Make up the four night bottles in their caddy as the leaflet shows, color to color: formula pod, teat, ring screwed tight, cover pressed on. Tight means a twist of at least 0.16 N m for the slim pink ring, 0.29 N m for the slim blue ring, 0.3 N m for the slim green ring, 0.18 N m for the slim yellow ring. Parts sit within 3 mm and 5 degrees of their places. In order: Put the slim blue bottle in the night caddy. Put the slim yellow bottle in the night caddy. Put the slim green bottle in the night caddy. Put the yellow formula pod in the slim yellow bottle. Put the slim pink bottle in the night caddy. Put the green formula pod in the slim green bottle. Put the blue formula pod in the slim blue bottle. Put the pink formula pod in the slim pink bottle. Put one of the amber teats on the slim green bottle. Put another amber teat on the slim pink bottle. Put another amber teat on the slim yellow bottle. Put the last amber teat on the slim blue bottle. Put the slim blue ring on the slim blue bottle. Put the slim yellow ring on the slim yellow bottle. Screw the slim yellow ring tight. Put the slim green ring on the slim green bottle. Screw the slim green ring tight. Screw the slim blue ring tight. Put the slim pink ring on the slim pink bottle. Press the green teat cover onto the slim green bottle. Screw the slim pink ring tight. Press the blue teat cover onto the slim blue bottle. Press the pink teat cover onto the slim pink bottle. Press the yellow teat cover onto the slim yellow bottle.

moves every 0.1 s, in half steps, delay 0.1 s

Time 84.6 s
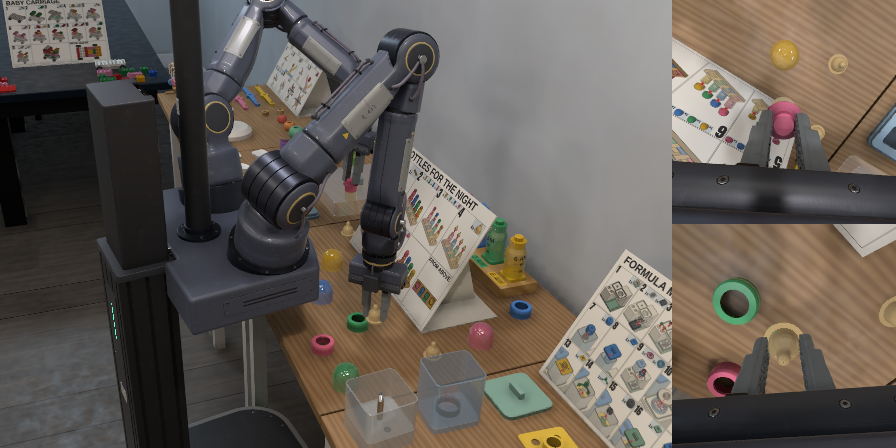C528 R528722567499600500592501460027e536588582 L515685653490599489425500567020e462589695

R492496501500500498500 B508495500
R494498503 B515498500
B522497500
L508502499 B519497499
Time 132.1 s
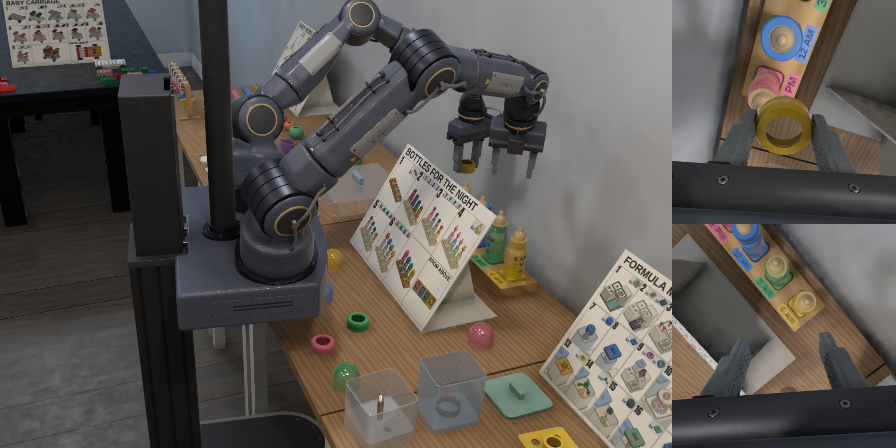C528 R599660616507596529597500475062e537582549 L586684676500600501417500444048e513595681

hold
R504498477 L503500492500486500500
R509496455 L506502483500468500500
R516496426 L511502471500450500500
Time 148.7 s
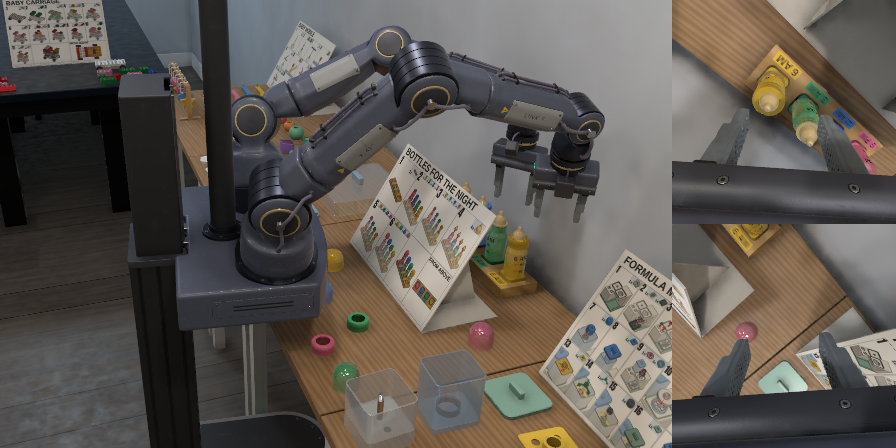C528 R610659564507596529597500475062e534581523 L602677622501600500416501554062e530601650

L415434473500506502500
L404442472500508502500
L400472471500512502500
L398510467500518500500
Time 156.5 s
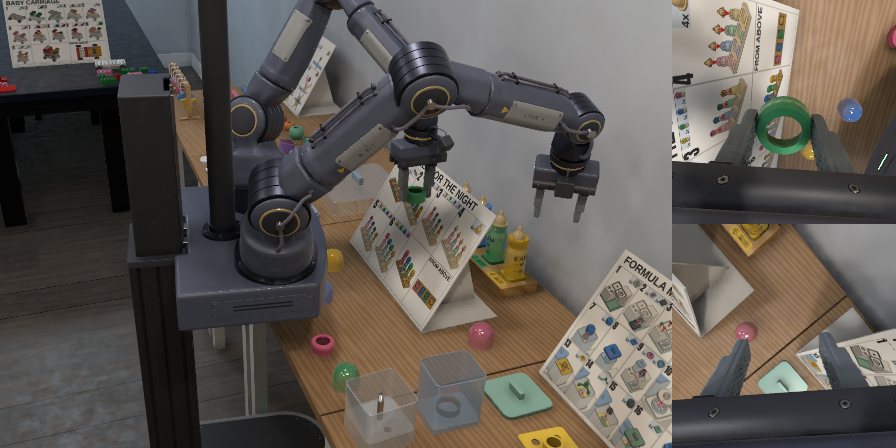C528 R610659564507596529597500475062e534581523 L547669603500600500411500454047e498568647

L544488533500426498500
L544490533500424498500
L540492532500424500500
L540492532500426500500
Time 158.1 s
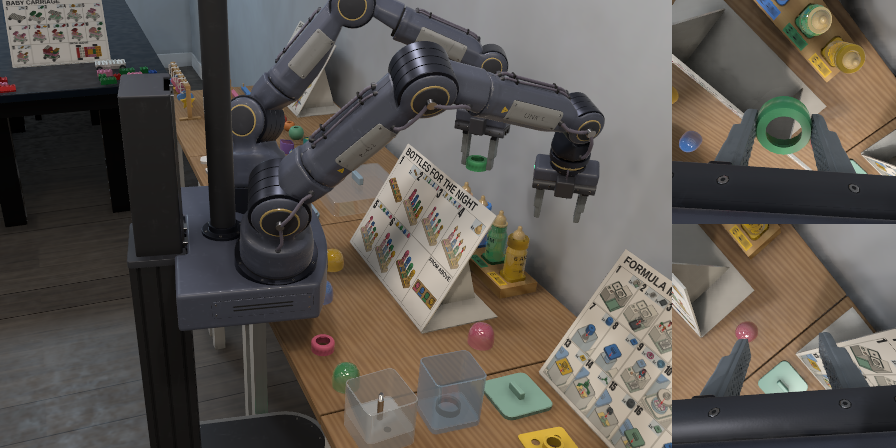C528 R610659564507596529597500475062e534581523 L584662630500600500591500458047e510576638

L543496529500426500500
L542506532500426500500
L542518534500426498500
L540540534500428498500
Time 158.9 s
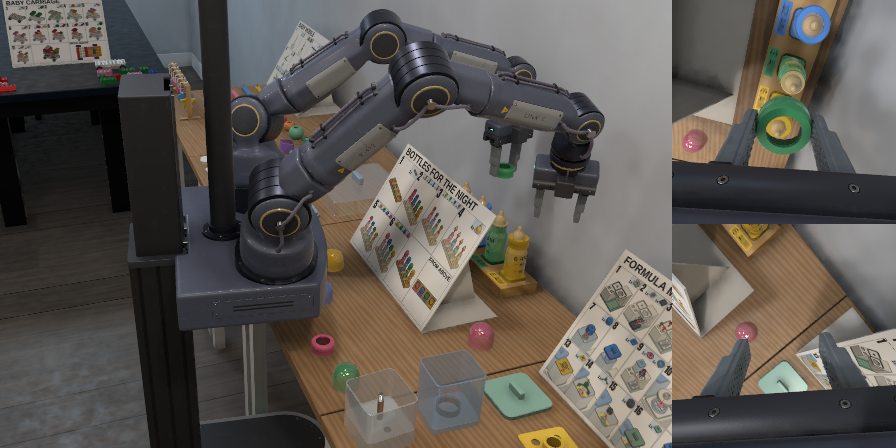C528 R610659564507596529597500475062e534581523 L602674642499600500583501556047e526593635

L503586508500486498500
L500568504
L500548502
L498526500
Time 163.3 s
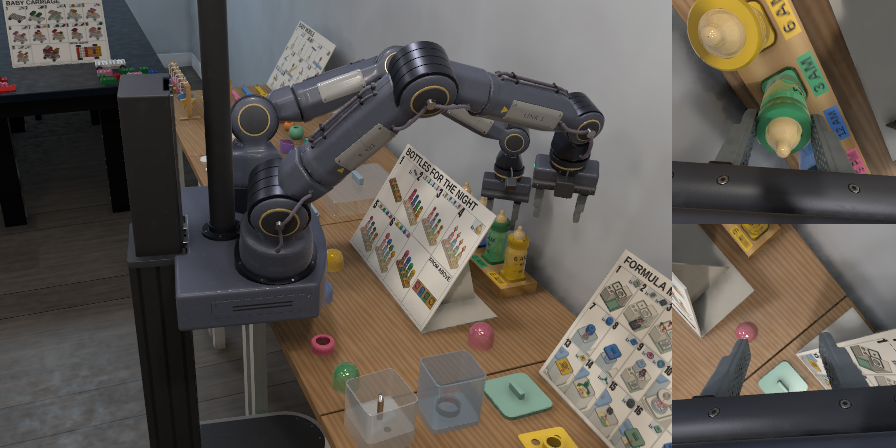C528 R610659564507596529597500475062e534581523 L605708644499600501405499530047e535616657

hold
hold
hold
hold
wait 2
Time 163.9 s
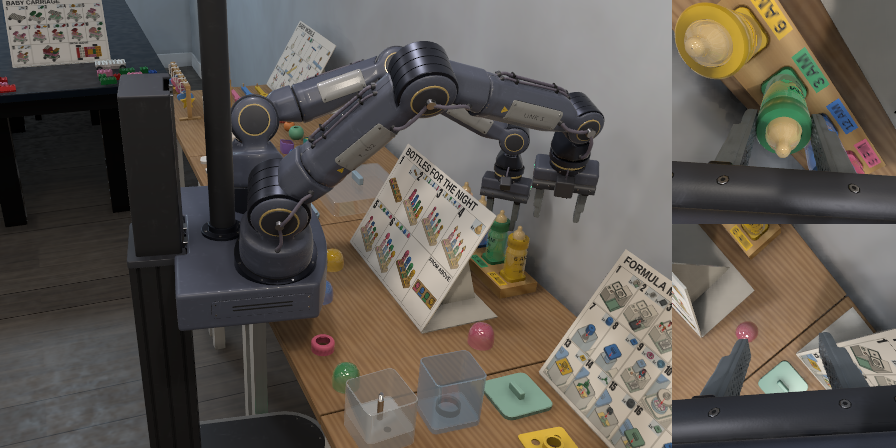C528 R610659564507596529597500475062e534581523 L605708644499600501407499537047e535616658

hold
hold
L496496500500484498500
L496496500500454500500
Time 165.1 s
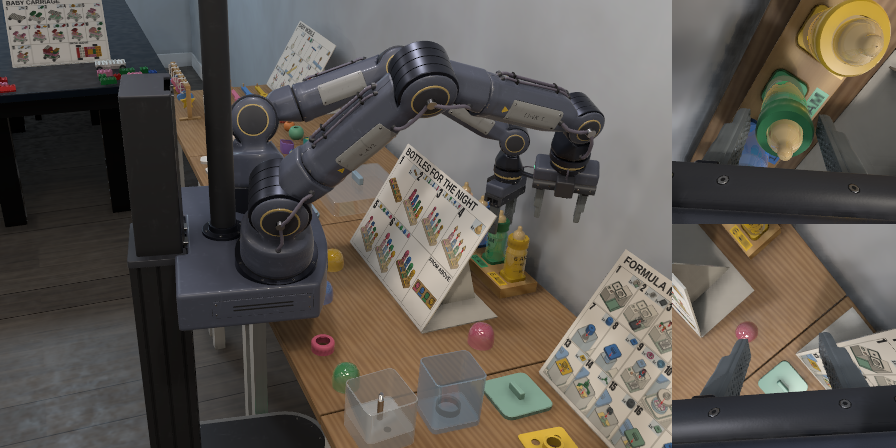C528 R610659564507596529597500475062e534581523 L605709644500600500440500420060e535613652

L498498500500388500500
L498498500500390500500
L498498500500388500500
L498498498500388500500
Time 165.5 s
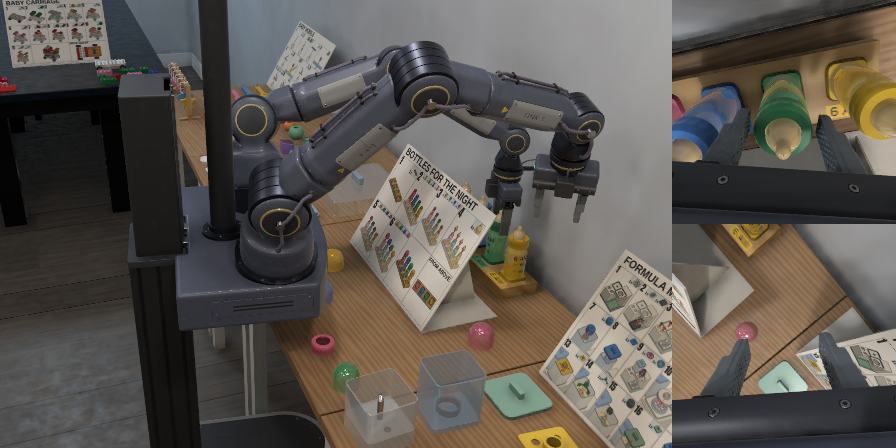C528 R610659564507596529597500475062e534581523 L604708644500600500517500401060e535612648

L498500500500388500500
L498498500500388500500
L496498502500388500500
L498496500500388500500
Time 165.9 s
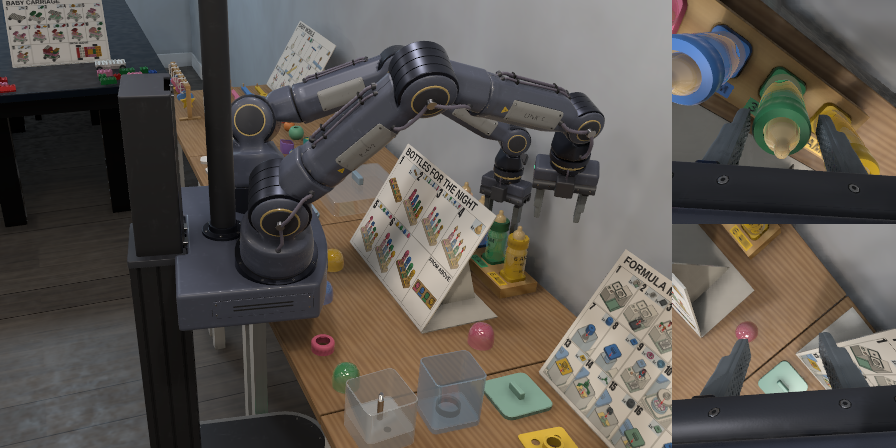C528 R610659564507596529597500475062e534581523 L605709644500600500584500445060e536612643

L498496500500388500500
L498496500500388500500
L496498502500396500500
L496498502500410500500
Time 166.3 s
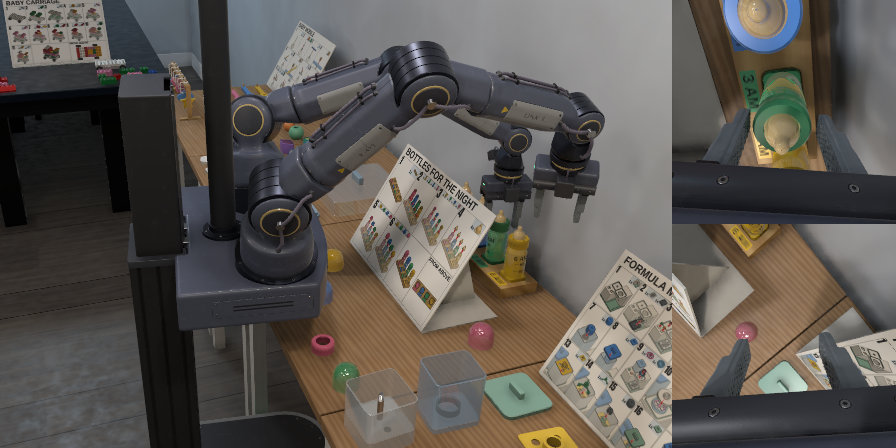C528 R610659564507596529597500475062e534581523 L605708644500600500597500524060e536612638

L498498500500436500500
L498498500500468500500
hold
hold
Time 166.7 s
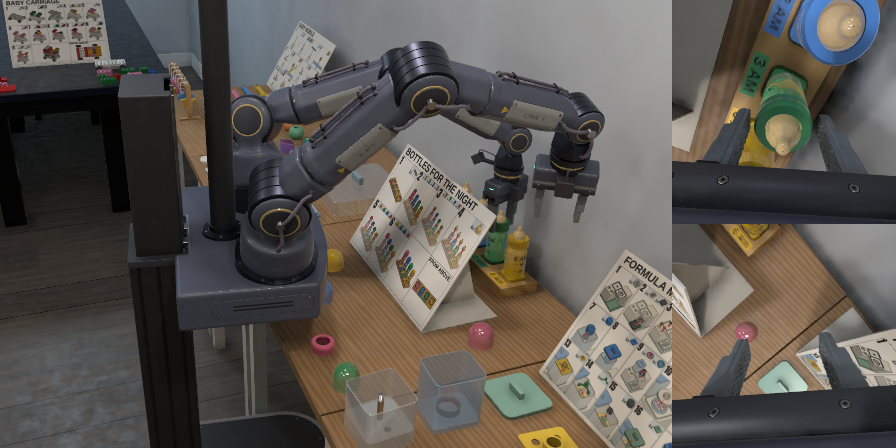C528 R610659564507596529597500475062e534581523 L605708644500600500575501566060e536612635

L498498500500500500485
hold
hold
hold
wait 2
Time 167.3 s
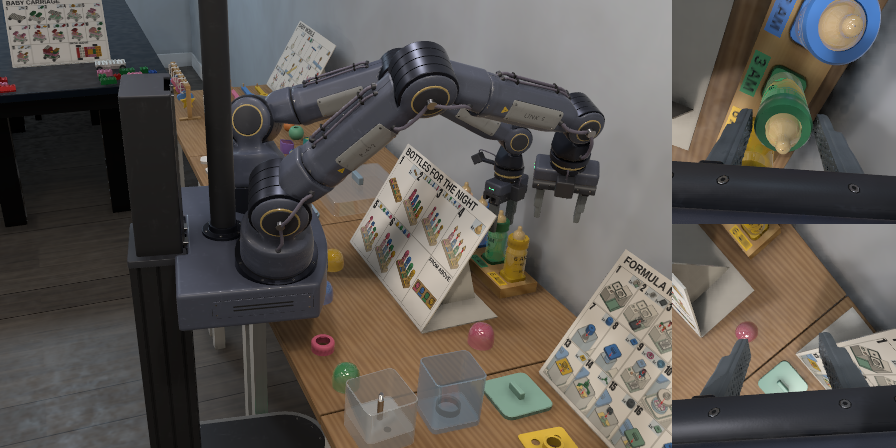C528 R610659564507596529597500475062e534581523 L605708644499600500575501566049e536612635

L498500502500518498500
L498500502500548498500
L498500502500578500500
L498500500500598500500
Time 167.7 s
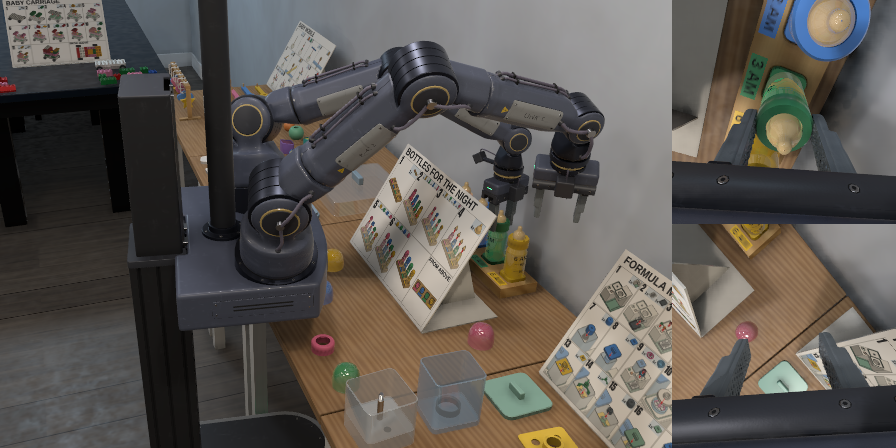C528 R610659564507596529597500475062e534581523 L605708644500600500585500553048e536612636

L498500500500606498500
L498500500500612498500
L500500502500612498500
L500500502500612498500
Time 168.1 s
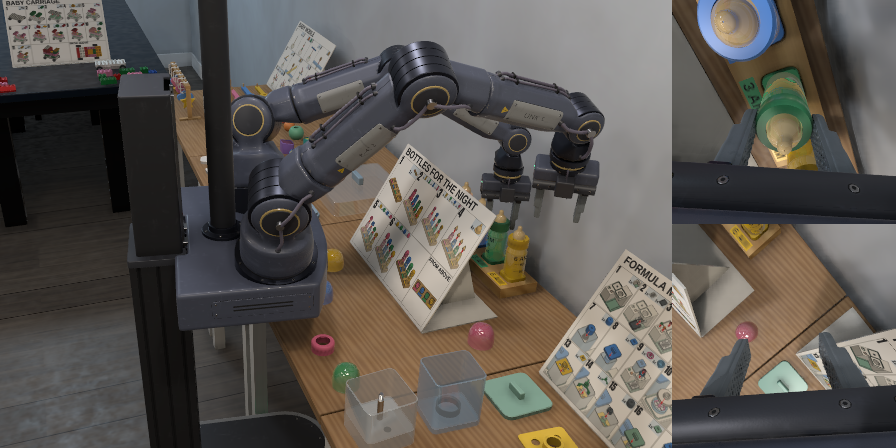C528 R610659564507596529597500475062e534581523 L604708644499600500598501481048e536611640

L500500500500612498500
L500500500500614498500
L500500500500610498500
L500500500500614498500
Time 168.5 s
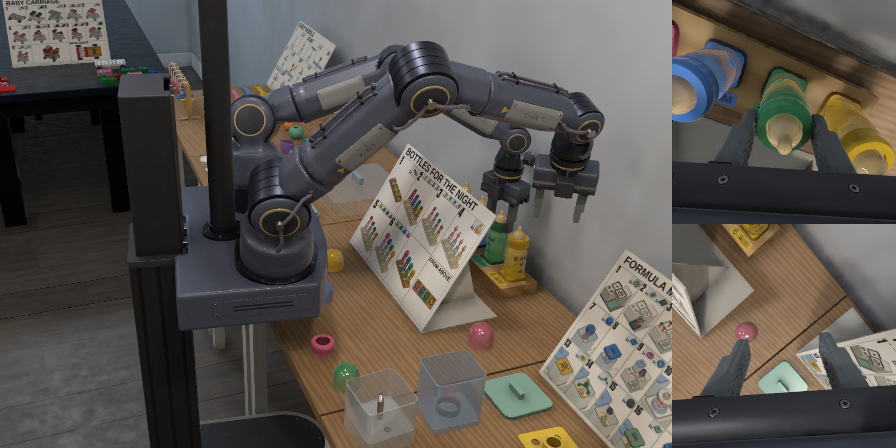C528 R610659564507596529597500475062e534581523 L604708644499600500554501416048e536612645

L500502498498612498500
L500502498498612500500
L500502498500612500500
L498502498500610498500
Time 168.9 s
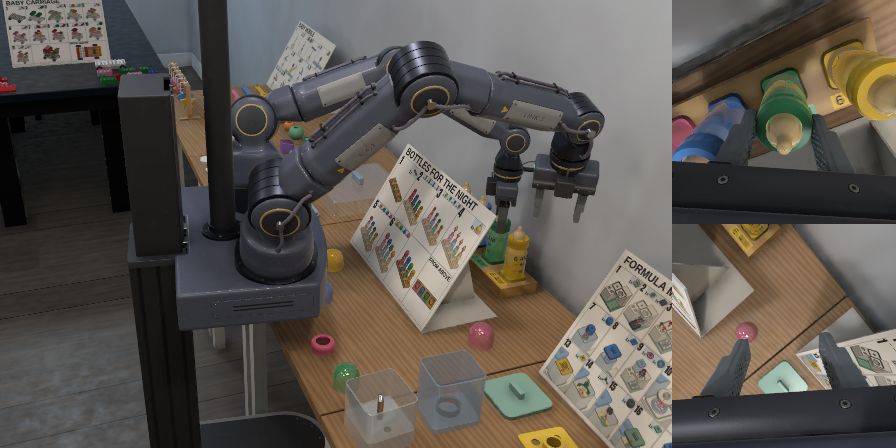C528 R610659564507596529597500475062e534581523 L605708644499600500474500403047e535613650

L498502498498612498500
L498504500498612500500
L498502500500610500500
L498502500500610500500
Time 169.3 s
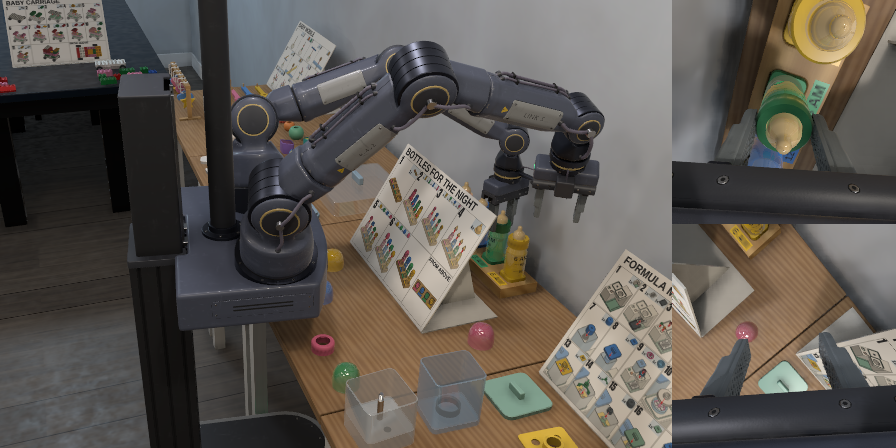C528 R610659564507596529597500475062e534581523 L605708644500600500412500453047e535614654

L498502500500606500500
L498502502500594498500
L498500504500568498500
L498500504502536498500
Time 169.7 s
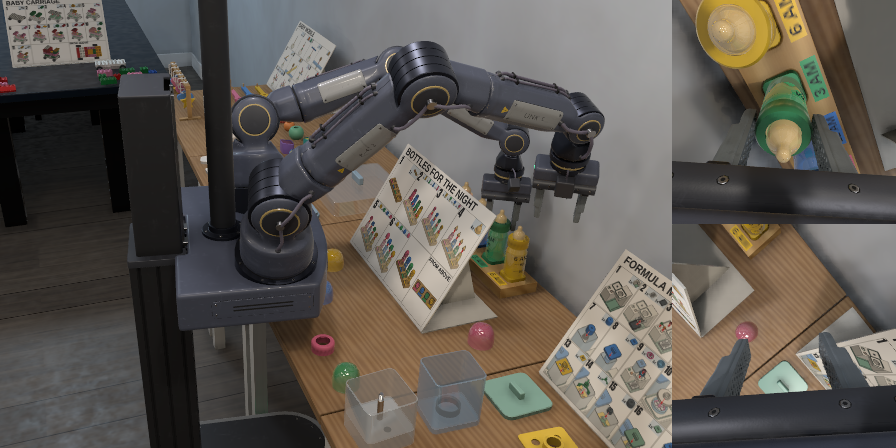C528 R610659564507596529597500475062e534581523 L605709644499600500403499523049e535616658

hold
hold
L498500500500512498500
L498500500500524498500
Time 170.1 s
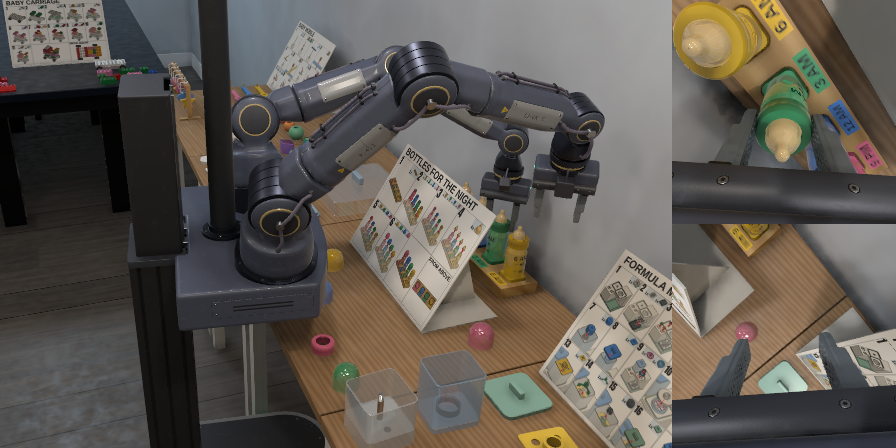C528 R610659564507596529597500475062e534581523 L605709644500600500407500538047e535616659

L498500500500528500500
L500500500500528500500
L500500500500520498500
hold
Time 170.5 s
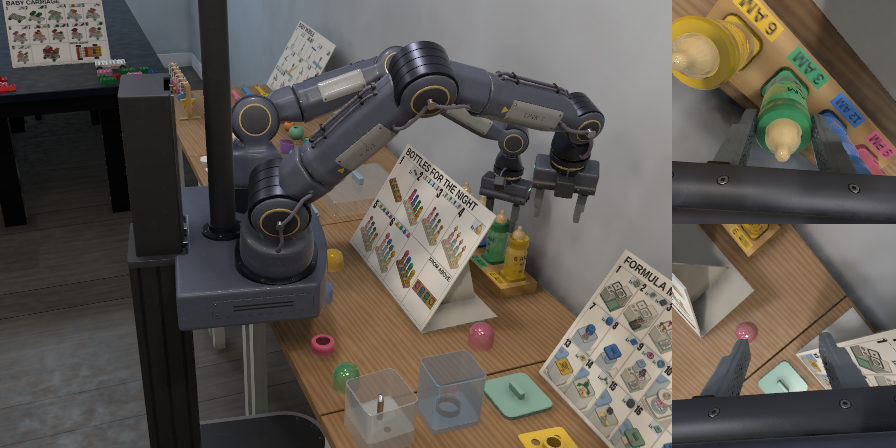C528 R610659564507596529597500475062e534581523 L605709644499600500415499552049e535617659

hold
L500498500502502498514
hold
hold
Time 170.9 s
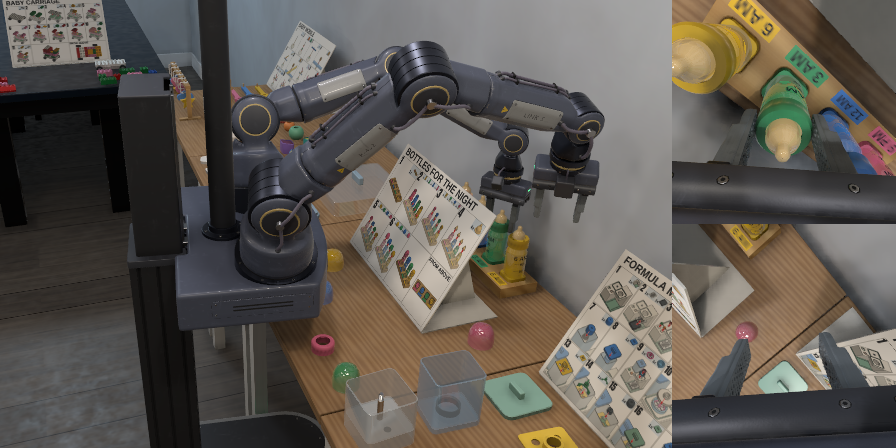C528 R610659564507596529597500475062e534581523 L605709644499600500416499555049e535617659

hold
hold
hold
hold
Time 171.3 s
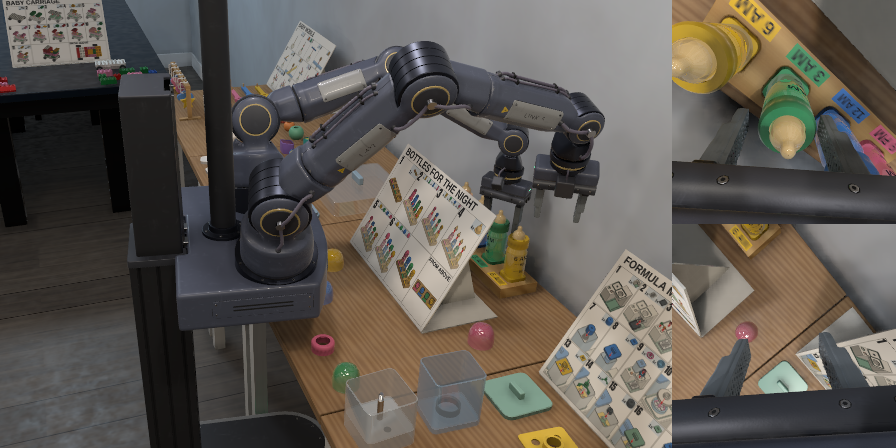C528 R610659564507596529597500475062e534581523 L605709644500600500417500555063e535617659

L498492500
L498482498
L496464498
L494452499500498500500
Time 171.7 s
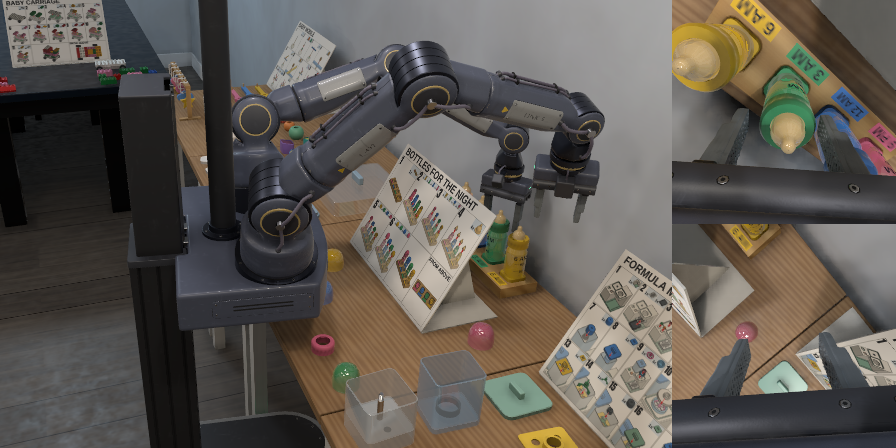C528 R610659564507596529597500475062e534581523 L605706644500600500417500555063e535616659

L494450499500480500500
L494456499500460500500
L494470499500444500500
L494484501500434500500
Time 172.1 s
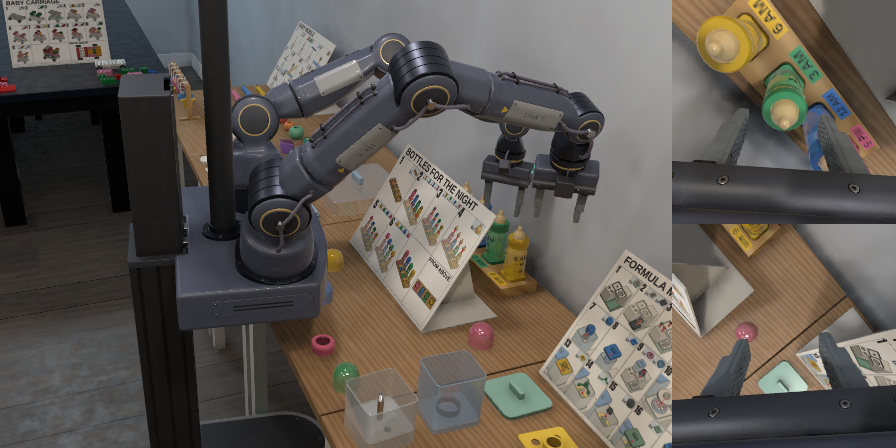C528 R610659564507596529597500475062e534581523 L604697643500600500408500538063e532609659

L494492501500428500500
L494494501500428500500
L494494501500428500500
L494494501500428500500
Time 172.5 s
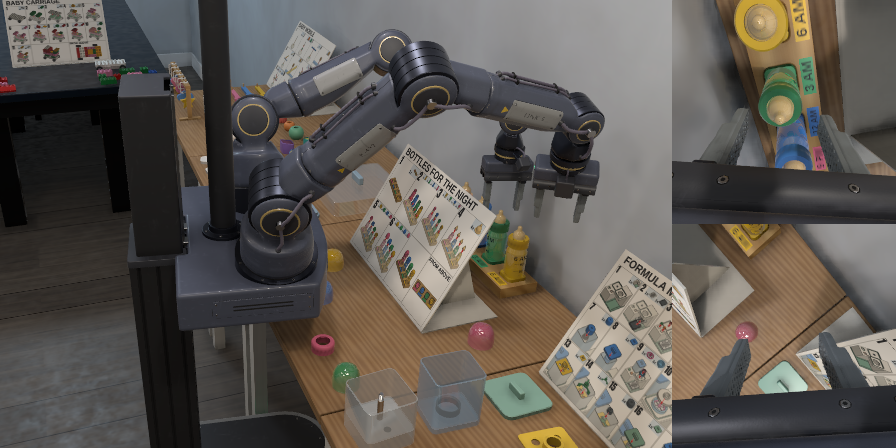C528 R610659564507596529597500475062e534581523 L603695643500600501401500487063e532606657

L494494501500428500500
L494494501500428500500
L494496501500428500500
L494496501500428500500
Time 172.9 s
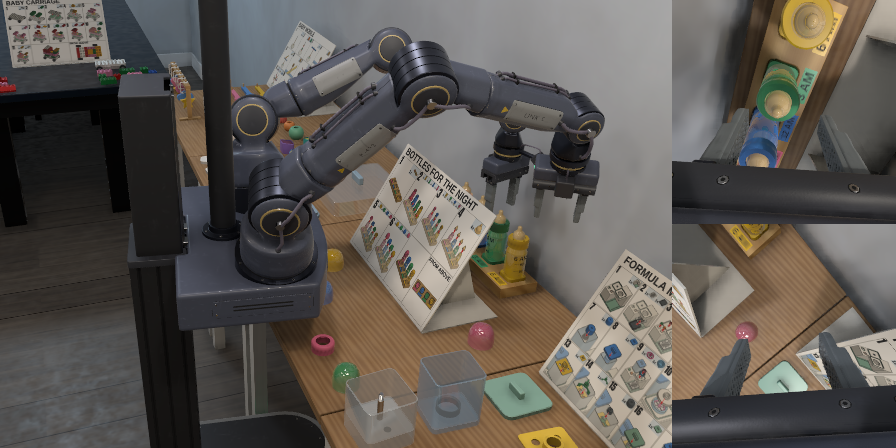C528 R610659564507596529597500475062e534581523 L603694644500600500421500439063e531604654

L494494501500428498500
L494494503500428498500
L494494501500428500500
L494496499500428500500
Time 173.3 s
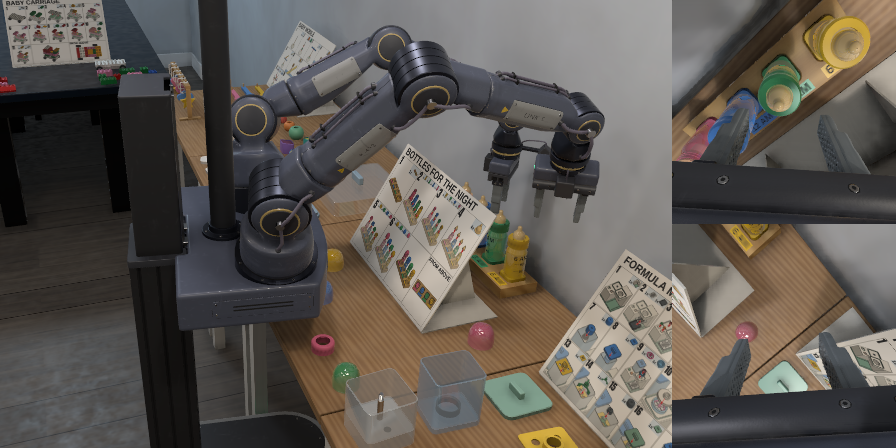C528 R610659564507596529597500475062e534581523 L602694644500600500463500407063e530602651

L494496501500428500500
L492496501500428500500
L492496501500428500500
L492496501500428500500
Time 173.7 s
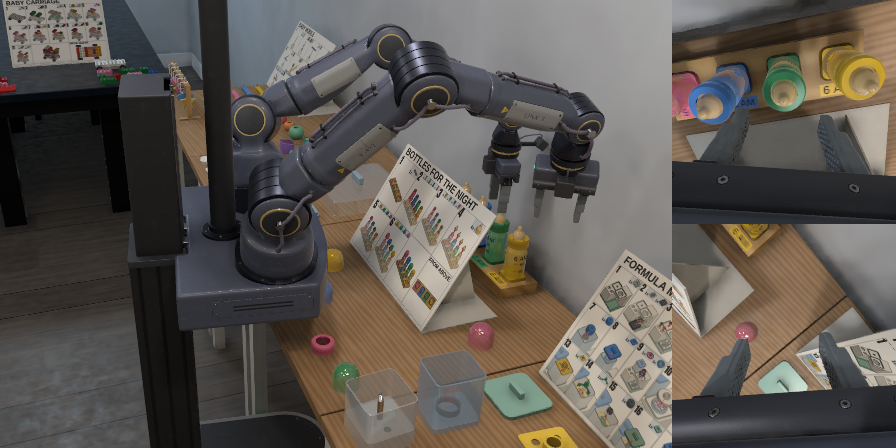C528 R610659564507596529597500475062e534581523 L601693644500600500516500401063e530600648

L494496501500428500500
L494496503500428500500
L494498503500428500500
L494496503500428500500
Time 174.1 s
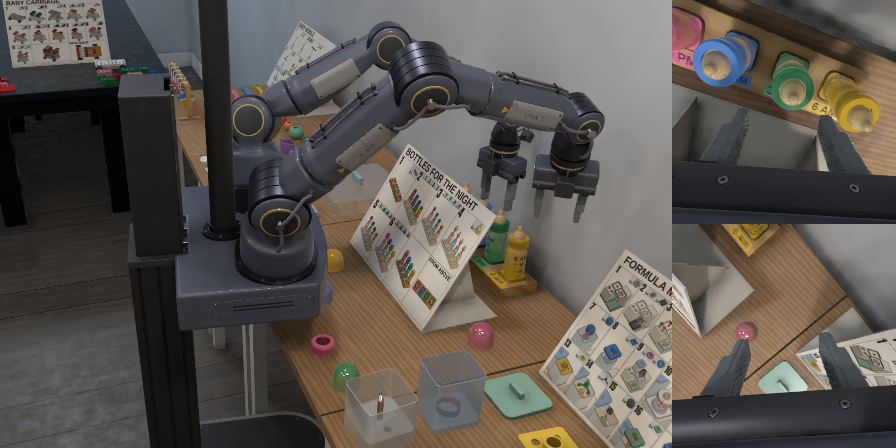C528 R610659564507596529597500475062e534581523 L600692644499600500564501423063e530599645

L492496503500430498500
L492496503500428498500
L492496505500428500500
L493496509500426500500
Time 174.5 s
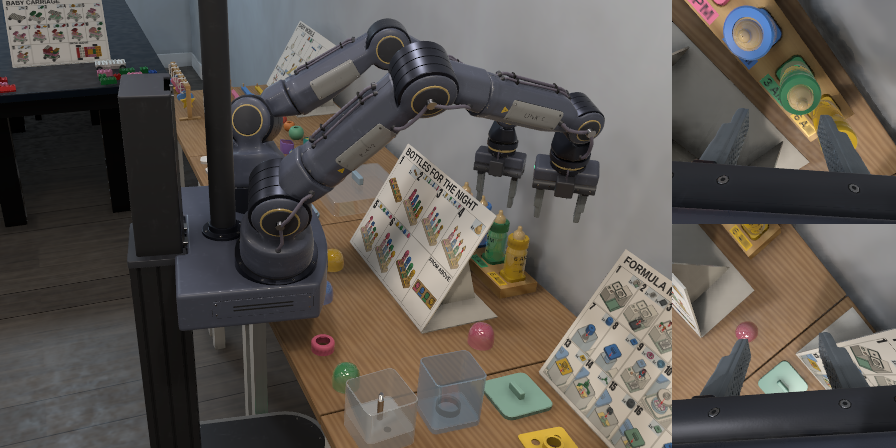C528 R610659564507596529597500475062e534581523 L599692644500600500594500466063e529597641

L495496509500428500500
L493494511500428500500
L491496511500428500500
L492494515500428500500
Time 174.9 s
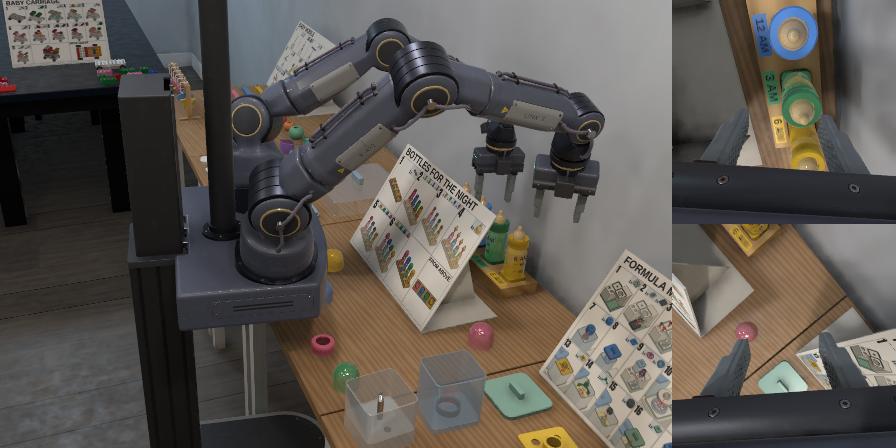C528 R610659564507596529597500475062e534581523 L598691646500600500598500519063e529597639

L495494525500430500500
L494492541500432500500
L495490565500454500500
L495492579500482498500
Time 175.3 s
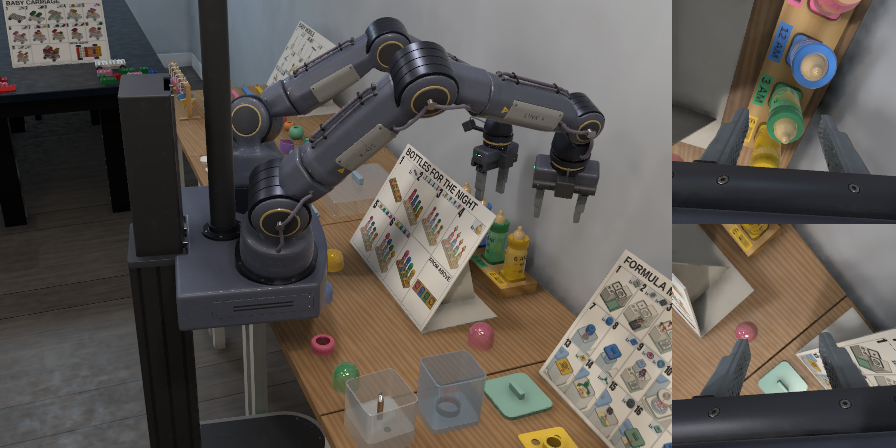C528 R610659564507596529597500475062e534581523 L597690653499600500577501564063e528597637

L495504563
L498516536500500500500
L499514512
hold
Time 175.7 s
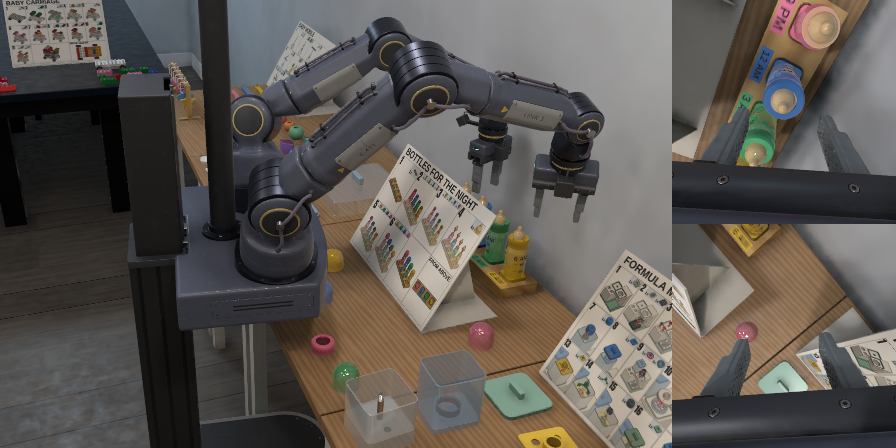C528 R610659564507596529597500475062e534581523 L597692664500600500575501566063e529598644

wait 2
L498498500
hold
L498498498
hold
L498498498
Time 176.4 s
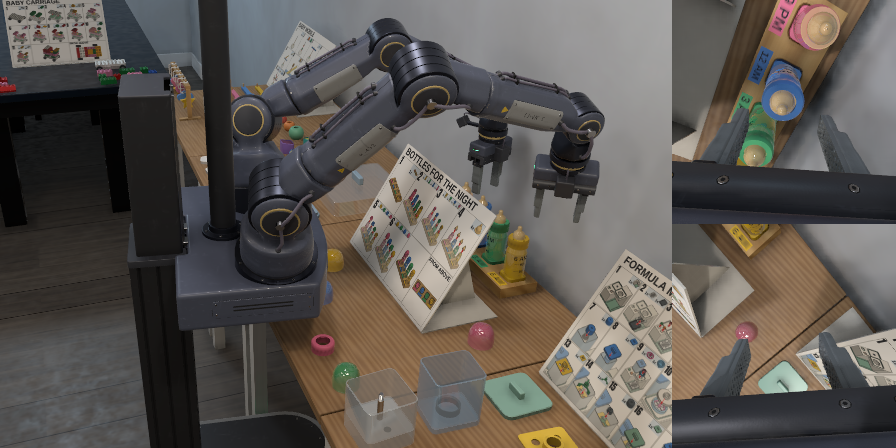C528 R610659564507596529597500475062e534581523 L597692664500600500575500566063e529599644

hold
hold
L498516500
L496538500
L494552501
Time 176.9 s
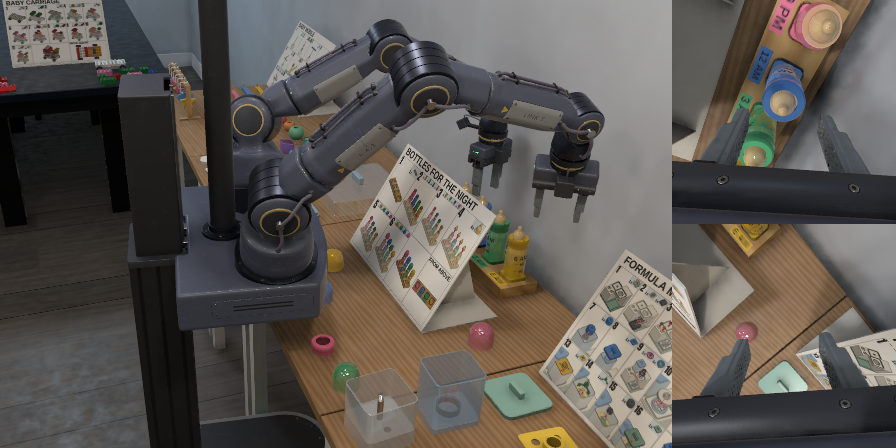C528 R610659564507596529597500475062e534581523 L597694663500600500575500566063e530599644

L494556501
L496548500
L498536500
L498518500
